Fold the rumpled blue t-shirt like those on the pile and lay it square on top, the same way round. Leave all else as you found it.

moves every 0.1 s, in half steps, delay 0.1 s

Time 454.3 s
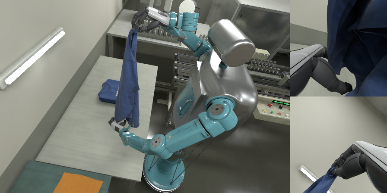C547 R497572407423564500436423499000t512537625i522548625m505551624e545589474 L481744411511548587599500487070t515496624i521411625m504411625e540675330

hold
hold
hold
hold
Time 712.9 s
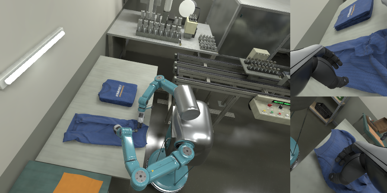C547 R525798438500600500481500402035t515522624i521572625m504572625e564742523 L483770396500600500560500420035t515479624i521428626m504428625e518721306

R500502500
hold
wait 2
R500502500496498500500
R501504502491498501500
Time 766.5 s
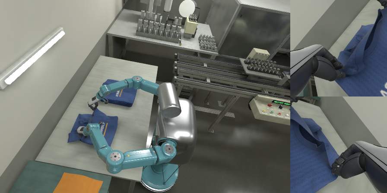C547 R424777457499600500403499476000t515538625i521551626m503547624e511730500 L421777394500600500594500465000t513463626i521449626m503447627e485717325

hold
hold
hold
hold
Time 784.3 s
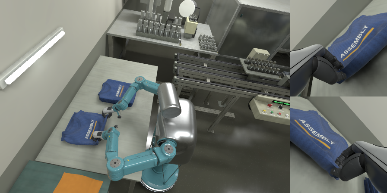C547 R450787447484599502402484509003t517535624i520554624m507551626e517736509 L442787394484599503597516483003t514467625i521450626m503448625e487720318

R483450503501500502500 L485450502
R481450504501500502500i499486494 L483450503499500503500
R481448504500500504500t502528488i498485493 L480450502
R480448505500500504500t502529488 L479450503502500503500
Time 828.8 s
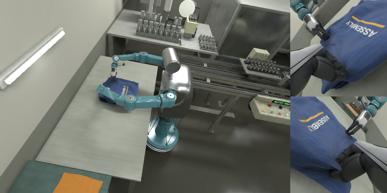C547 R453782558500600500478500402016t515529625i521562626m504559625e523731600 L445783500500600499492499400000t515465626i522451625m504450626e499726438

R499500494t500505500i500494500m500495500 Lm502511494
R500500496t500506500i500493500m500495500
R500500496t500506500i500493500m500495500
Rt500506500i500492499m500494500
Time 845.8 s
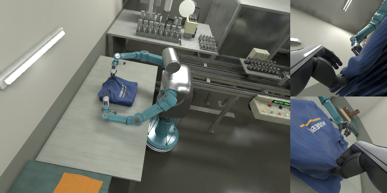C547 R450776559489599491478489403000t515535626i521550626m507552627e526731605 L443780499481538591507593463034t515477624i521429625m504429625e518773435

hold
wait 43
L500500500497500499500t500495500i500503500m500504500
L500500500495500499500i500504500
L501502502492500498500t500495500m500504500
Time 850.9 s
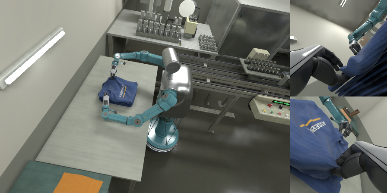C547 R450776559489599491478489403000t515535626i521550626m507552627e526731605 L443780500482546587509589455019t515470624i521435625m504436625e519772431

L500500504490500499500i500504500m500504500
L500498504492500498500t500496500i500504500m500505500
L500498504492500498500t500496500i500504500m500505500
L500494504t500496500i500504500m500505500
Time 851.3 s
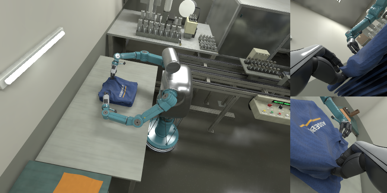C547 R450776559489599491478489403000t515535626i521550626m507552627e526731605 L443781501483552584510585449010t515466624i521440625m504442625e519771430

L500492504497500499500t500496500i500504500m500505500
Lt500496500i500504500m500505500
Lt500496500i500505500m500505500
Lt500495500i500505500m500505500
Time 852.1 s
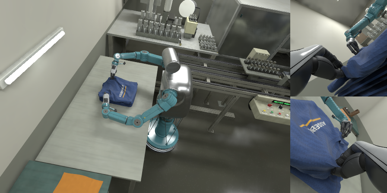C547 R450776559489599491478489403000t515535626i521550626m507552627e526731605 L443780501483553583511585448000t515460626i522446626m504452625e519771429

Lt502486495i499511497m500504498
Lt503476490i498517493m501508496
Lt504468484i497523489m501510494
Li496522490
hold
Lm500507496
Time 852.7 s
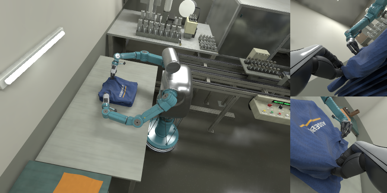C547 R450776559489599491478489403000t515535626i521550626m507552627e526731605 L443780501483553583511585448000t514458625i522447626m505456624e519771429

hold
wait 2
L499494498
L498490497
L497486495
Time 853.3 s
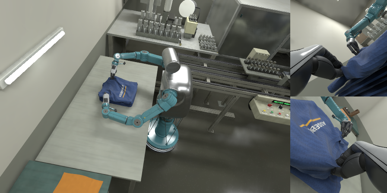C547 R450776559489599491478489403000t515535626i521550626m507552627e526731605 L443779501483553583511585448000t514458625i521447626m505456624e519771429

L497484495
L496484493
L495486491
L492488491
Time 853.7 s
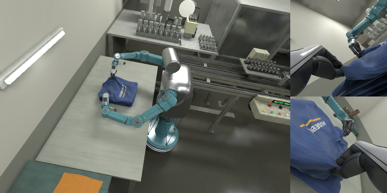C547 R450776559489599491478489403000t515535626i521550626m507552627e526731605 L442775499483553583511585448000t514458625i521447626m505456624e518769428

L491490489500498500500
L489492490500496500500
L489496490500496500500
L490498492
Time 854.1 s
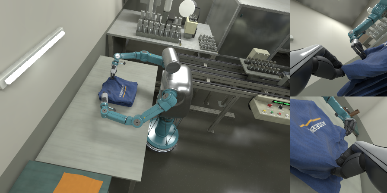C547 R450776559489599491478489403000t515536626i521550626m507552627e526731605 L440774497481553583512585448000t514458625i521447626m505456624e517768428

L494498494500498500500
L498498497
hold
hold
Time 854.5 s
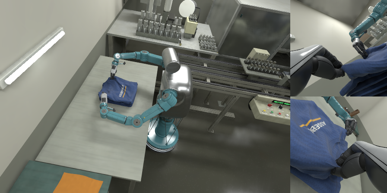C547 R450776559489599491478489403000t515536626i521550626m507552627e526731605 L439773496481553583512585448000t514458625i521447626m505456624e517768427

hold
R501492502497500502500 L498494501
R501484502493500504500 L497488502
R500476504491500505500 L495482503
R500474504490498506500 L495480503
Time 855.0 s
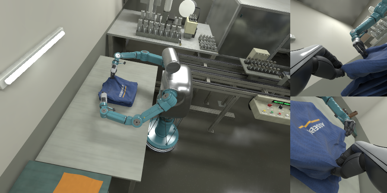C547 R450773559486598488478485404000t515536626i521550626m507552627e527731607 L439771497481553583512585448000t514458625i521447626m505456624e516767427

R499474505490498506500 L493478504
R499478505490498506500 L493482504
R498482504488498507500 L490486503502498499500
R497488506488500507500 L490490503
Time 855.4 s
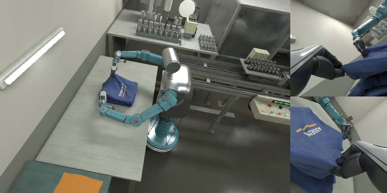C547 R450768560482596480480476405000t515536626i521550626m507552627e528732610 L437767497480553583513585449000t514458625i521447626m505456624e515766428

R497494506488500507500 L491494505e493490500
R497498506489498509500 L491498505e494490501
R494500506491496508500 L490500503500498500500
R494502506490498506500 L491500505500496500500
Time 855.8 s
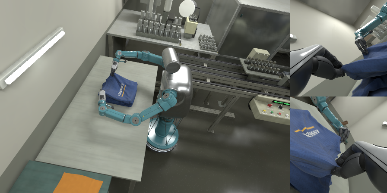C547 R449767561477593472483468407000t515536626i521550626m507552627e530735611 L435767498480553583513585449000t514458625i521447626m505456624e513764429

R492502507488498507500 L490500506
R492504510489498509500 L490502506500498500500
R491504508491498508500 L488504507500496500500
R490506506491498508500 L489506504
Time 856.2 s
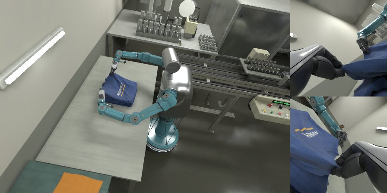C547 R447767562472589464486459410000t515536626i521550626m507552627e530738611 L433767500478553582514585449000t514458625i521447626m505456624e513764431

R490506506490498506500 L489504504
R490508506491498505500 L490506506500498500500
R491506505493498504500 L491506505
R495504503496498505500 L494506501500498500500
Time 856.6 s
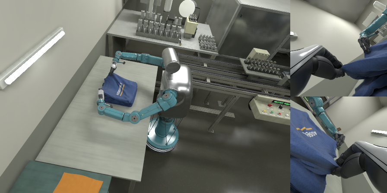C547 R445769563469585458490453412000t515536626i521550626m507552627e529740608 L431768501477553582515585450000t514458625i521447626m505456624e511763433

R497502502
hold
hold
hold
hold
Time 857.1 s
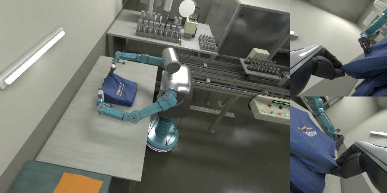C547 R444769563468585457491453413000t515536626i521550626m507552627e529740607 L430769501476553582515585450000t514458625i521447626m505456624e511763433

hold
R500502500498500501500 L500502500
R500506500495498503500 L499504498
R498510501494498506500 L497508499498500501500
R497512499494498506500 L497508499
R499514498494498506500 L499510498
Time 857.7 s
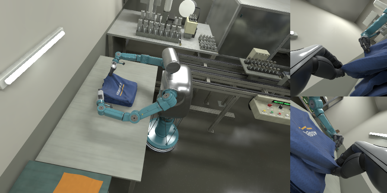C547 R444770563466582455493450414000t515536626i521550626m507552627e529742607 L430770501476553581515585449000t514458625i521447626m505456624e511763434

R499514498492498507500 L498512497
R499512498492498507500 L498512497
R497516499494498506500 L497512499
R497516499494496506500 L497512499
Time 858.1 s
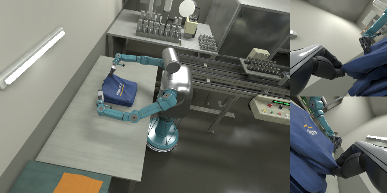C547 R444773563463578450496445417000t515536626i521550626m507552627e529745605 L430772500476553581515585449000t514458625i521447626m505456624e511763435

R497516499492496507500 L499514498
R498518501492498507500 L499514498500498500500
R498518501493498504500 L500516500
R500518500493498504500 L500516500500498500500
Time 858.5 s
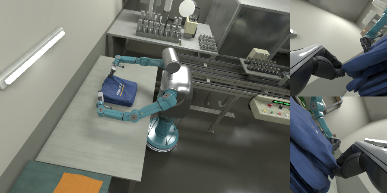C547 R443776563461574445501441420000t515536626i521550626m507552627e527746600 L429775500475553581515585449000t514458625i521447626m505456624e511763436

R499516498493498504500 L499514498
R498514501495498503500e478480455 L500512500
R500508500e474472448 L500508500
Re485482467
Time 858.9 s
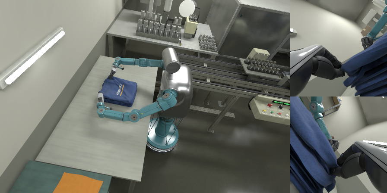C547 R443779563460570441504437422000t515536626i521550626m507552627e523743592 L429778500475553581516585449000t514458625i521447626m505456624e511764437

hold
R500502500500500500500
hold
hold
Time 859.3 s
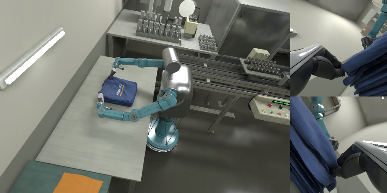C547 R443780562460570441504437422000t515536626i521550626m507552627e522743591 L429778500475553581516585449000t514458625i521447626m505456624e511763438

R500498500t503533485 Lt505471486
Rt502524490i498487494m498492495 L498500501500498500500t504480491i498514494m500501498
Rt501508496i500502499m497504498e504504511 Lt502498498i499501498m500490501
R499498498501500502500t500496499i501511500m498510499e511510522 L500498500t501510500i500492499m500485503
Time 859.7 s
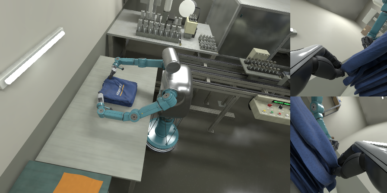C547 R443779562460570441504437422001t514537625i519552626m506553626e523743592 L429778500474553581516585449000t514458624i521445627m505454623e511764437

Rt501493499i503511499m498512499e508508518 Lt501514501i500488500m499487502
R500498500t500492500i501512499m499510499 Lt501514500i500490499m499488501
Rt500496500i500505500m499504500 L499500498t500506500i500496500
R500500500m500500501 Lt500501500m500496500
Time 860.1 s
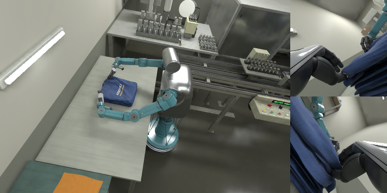C547 R443779562459570442504437422020t515530624i521565625m504565625e524744595 L429778500474553581516585449020t515471624i521435625m504438625e511764437

Ri500499501 Lt500499500i500502500
Rm500499500
Ri500499500 Lt500499500
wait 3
R502498508 L500500493
R504496519 L500498481
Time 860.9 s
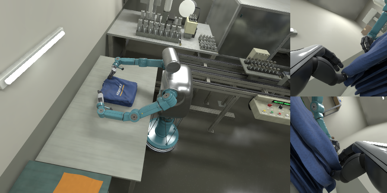C547 R443779562459570441504437422018t515530624i521563625m504564625e524744595 L429778500474553581516585450018t515470625i521437625m504436626e511764437

R507492528e491486493 L502496471
R508490530e487482487 L504496467
R508490530e502494511 L505496469
R508488530499500498500e516510539 L506494471497500499500
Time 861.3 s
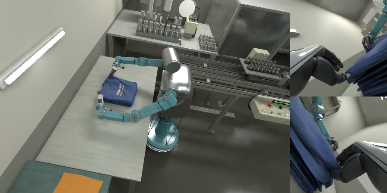C547 R444777568459570441504437422018t515530624i521563625m504564625e524742595 L430777494474553581516585449018t515470625i521437625m504436626e512764433

R510486529499504494500e533526564 L506490475
R514484524499506491500e543526568 L508490474496500498500
R518482522499508491500e544520562 L509486476496498498500
R519482521499508491500 L512484477495498499500
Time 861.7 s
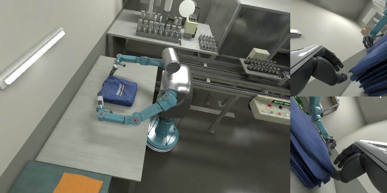C547 R447774574461572442499437422018t515530624i521563625m504564625e531746609 L431775488474555579517583447018t515470625i521437625m504436626e514764427

R519480521499508491500 L513482478495498499500
R521478520499508491500 L514480480495500499500
R522476517499510491500 L512478481496500498500
R525476515499508491500 L515476482496498498500
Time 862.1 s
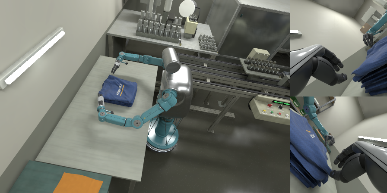C547 R451770578462574445490437423018t515530624i521563625m504564625e539747618 L434771483474559577519581444018t515470625i521437625m504436626e517764420

R524478514499508491500 L514476485496498498500
R522480510500506493500 L513478487496498500500
R518484508499504494500 L512482493
R512488505498504497500 L509488495499500498500
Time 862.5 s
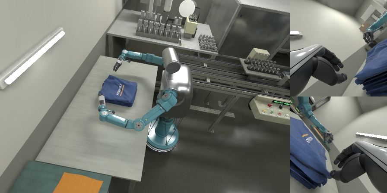C547 R456765581463577447482439423018t515530624i521563625m504564625e545746625 L436767480473561574520579442018t515470625i521437625m504436626e520763415

R506492503 L503494498499500498500
hold
L500500500
hold
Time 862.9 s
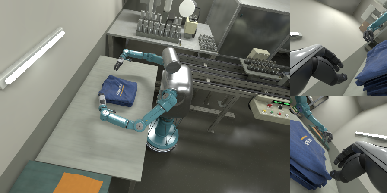C547 R457764581463577447480438424018t515530624i521563625m504564625e547746626 L437765480474562574521578442018t515470625i521437625m504436626e521763414

Rt500497500i500504500m500503500 L502498499t500503500i500497500m500498500
R505494501501502497500t500491500i500509500m500509500 L506494494t500508500i500492500m500492500
R512488505501504497500t500486500i500514500m500514500 L510488489497498499500t500513500i500487500m500487500
R518482510501506497500t500483500i500517500m500515500 L517480485495496499500t500516500i500484500m500485500
R522480510501508497500t500482500i500517500m500517500 L521476481494494497500t500518500i500483500m500484500
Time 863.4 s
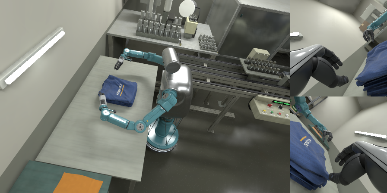C547 R460762582463577448477439424045t515517624i521577626m504577626e550745628 L439763478473564572522577440043t515482625i521424625m504424626e523762410

R523478512501510495500i500512500 L523476480494494497500t500514500i500487500m500487500
R523478512501508495500 L523476480494494497500e522476459
R523476512500508496500 L521474481494494497500e520472460
R522476510500508496500 L521474481494494497500
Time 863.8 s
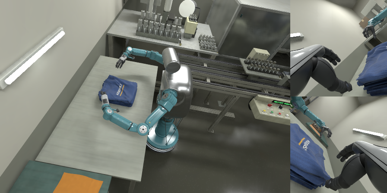C547 R464757585463579451470440426069t515505624i521589626m504589625e556743634 L444758473471568568527574438069t515495625i521411626m504412626e527757401

R525478511500508496500 L521476481494494497500m500499500
R523478512501508497500 L520476479494494497500
R523478512501510497500 L522476478495496496500
R522476510500508496500 L523474480495496496500
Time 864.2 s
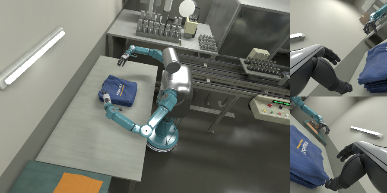C547 R469752587462580454463441428070t515504624i521589626m504589625e563739638 L448753468470571563531570436070t515496625i521411626m504411626e532752395

R522476510501508495500 L523476480494494497500
R523478512501508495500 L521476481494494497500
R522480510501508497500 L519478482495494499500
R519482509501508497500e526478512 L516478484495496499500
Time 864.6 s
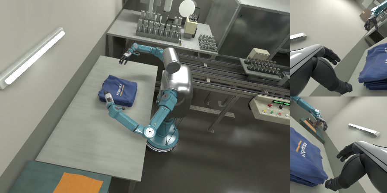C547 R474748590462582457457443430070t515504624i521589626m504589625e569736641 L453748464469575558536566434070t515496625i521411626m504411626e536746389

R516486507501506497500 L513484487496498498500
R510488506 L511488491499498498500
R504494502499502498500
hold
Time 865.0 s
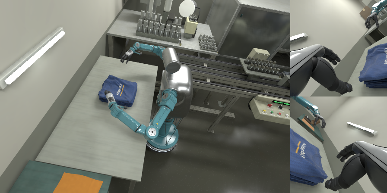C547 R477745591462583459454444431070t515504624i521589626m504589625e572733642 L455745462468576557537565434070t515496625i521411626m504411626e539743387

hold
hold
hold
hold
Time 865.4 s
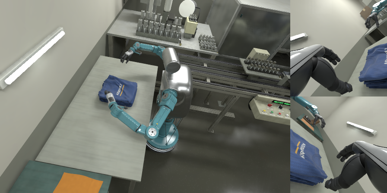C547 R477745591462583459454444431070t515504624i521589626m504589625e572733642 L455745462468576557537565434070t515496625i521411626m504411626e539743387

hold
hold
hold
hold
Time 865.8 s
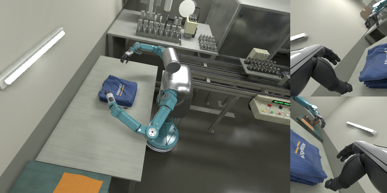C547 R477745591462583459454444431070t515504624i521589626m504589625e572733642 L455745462468576557537565434070t515496625i521411626m504411626e539743387

done
